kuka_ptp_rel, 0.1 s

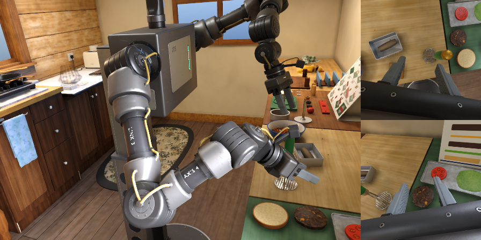R joints 25 38 -15 122 -66 -41 -99, 564 -233 190, 72 40 -57, 49 -87 1, 50. L joints 115 10 -110 118 -64 -10 -3, 506 45 268, 38 -14 -91, -35 -94 0, 60. Torso joints 829. Base. Camera 493 -923 632, -35 85 -39, 93 35 -7

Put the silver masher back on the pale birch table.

END
